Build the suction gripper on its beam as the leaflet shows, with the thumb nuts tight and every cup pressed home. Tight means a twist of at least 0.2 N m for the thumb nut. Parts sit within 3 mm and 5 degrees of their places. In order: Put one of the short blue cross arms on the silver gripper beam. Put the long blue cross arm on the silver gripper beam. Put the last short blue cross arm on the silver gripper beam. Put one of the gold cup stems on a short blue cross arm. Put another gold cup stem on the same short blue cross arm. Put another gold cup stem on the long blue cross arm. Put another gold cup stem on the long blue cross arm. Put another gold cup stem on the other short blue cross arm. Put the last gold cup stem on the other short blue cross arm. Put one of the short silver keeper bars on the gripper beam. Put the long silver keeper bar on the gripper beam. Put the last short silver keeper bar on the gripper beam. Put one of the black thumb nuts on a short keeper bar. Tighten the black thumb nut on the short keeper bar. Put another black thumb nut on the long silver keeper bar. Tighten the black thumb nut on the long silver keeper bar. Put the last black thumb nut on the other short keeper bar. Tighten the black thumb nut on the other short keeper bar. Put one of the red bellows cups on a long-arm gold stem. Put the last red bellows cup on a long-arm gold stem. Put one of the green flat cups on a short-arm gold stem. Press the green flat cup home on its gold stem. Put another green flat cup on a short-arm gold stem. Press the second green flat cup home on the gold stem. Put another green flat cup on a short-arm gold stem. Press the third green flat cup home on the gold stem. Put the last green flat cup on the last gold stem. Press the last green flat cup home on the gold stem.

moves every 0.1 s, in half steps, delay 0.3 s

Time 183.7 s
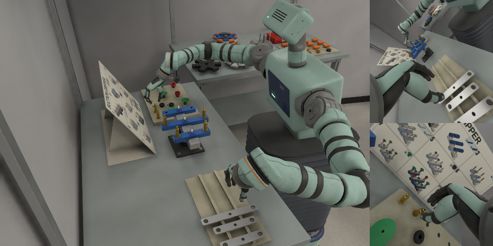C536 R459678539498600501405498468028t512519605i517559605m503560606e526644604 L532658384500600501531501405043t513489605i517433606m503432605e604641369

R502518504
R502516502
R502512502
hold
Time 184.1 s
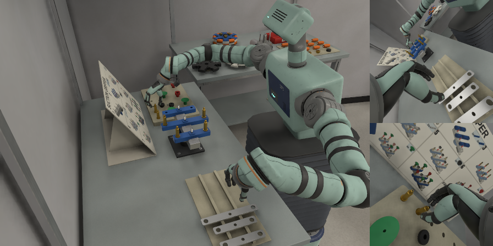C536 R459683539498600501405498468028t512519605i517559605m503560606e527647605 L532657384500600501531501405043t513489605i517433606m503432605e604641369

hold
hold
hold
hold
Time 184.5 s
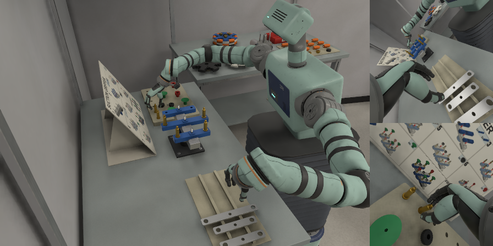C536 R459685539498600501405498468028t512519605i517559605m503560606e527648605 L532657384500600501531501405043t513489605i517433606m503432605e604641369

Rt501507500i501497500m500496500
Rt500506501m500496501
Rt500506500i501497500
Rt501508499i500497500m500496500
Rt501506499i500497500m500496500
Ri500497500m500495500
Ri500497500m500495499
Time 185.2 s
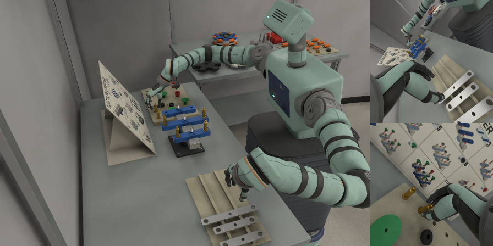C536 R459685539497600501405498468018t513525605i518556605m503556606e527648605 L532657384500600501531501405043t513489605i517433606m503432605e604641369

Ri500497500m500495499
Rt500501500i499497500
Rt500503500i499497500
Rt500504500i499497500
